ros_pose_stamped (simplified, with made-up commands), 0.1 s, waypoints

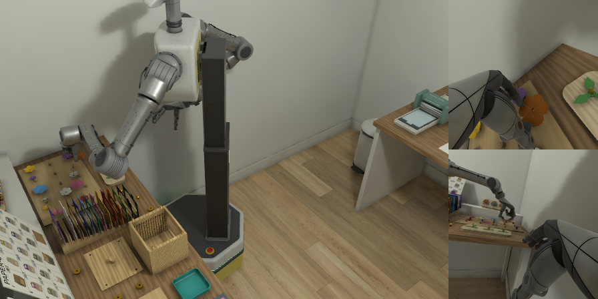R 163 -140 58, 32 54 -78, 87 16 47, 104, tips 9 -10 133, 25 112 135, 6 113 135, -11 113 131. L 556 150 61, 3 1 -100, -57 82 -1, 18, tips 16 -26 122, 17 -74 124, 7 -47 75, -11 -44 67. Base. Camera -226 1709 1349, 3 -79 -62, -100 -4 0
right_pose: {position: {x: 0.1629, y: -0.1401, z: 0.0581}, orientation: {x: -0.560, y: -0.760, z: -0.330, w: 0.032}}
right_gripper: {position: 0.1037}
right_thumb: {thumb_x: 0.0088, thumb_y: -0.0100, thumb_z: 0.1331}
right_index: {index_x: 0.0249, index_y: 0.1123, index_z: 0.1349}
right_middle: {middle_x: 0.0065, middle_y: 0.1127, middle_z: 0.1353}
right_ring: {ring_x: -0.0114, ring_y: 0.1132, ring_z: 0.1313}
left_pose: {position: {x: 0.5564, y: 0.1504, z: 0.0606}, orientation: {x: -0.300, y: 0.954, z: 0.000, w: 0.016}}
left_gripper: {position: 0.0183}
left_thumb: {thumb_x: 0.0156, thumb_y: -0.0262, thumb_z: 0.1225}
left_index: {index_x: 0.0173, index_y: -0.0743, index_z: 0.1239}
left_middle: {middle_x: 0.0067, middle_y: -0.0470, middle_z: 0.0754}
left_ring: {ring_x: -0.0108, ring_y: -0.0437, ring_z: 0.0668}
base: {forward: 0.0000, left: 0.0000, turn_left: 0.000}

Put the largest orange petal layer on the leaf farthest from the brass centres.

right_pose: {position: {x: 0.1627, y: -0.1403, z: 0.0581}, orientation: {x: -0.554, y: -0.761, z: -0.335, w: 0.032}}
right_thumb: {thumb_x: 0.0088, thumb_y: -0.0099, thumb_z: 0.1331}
right_index: {index_x: 0.0249, index_y: 0.1122, index_z: 0.1349}
right_middle: {middle_x: 0.0065, middle_y: 0.1127, middle_z: 0.1354}
right_ring: {ring_x: -0.0114, ring_y: 0.1131, ring_z: 0.1314}
left_pose: {position: {x: 0.4761, y: 0.1039, z: 0.0606}, orientation: {x: -0.272, y: 0.962, z: 0.003, w: 0.019}}
left_gripper: {position: 0.0033}
left_thumb: {thumb_x: 0.0155, thumb_y: -0.0297, thumb_z: 0.1217}
left_index: {index_x: 0.0178, index_y: -0.0709, index_z: 0.1230}
left_middle: {middle_x: 0.0067, middle_y: -0.0470, middle_z: 0.0740}
left_ring: {ring_x: -0.0108, ring_y: -0.0441, ring_z: 0.0662}
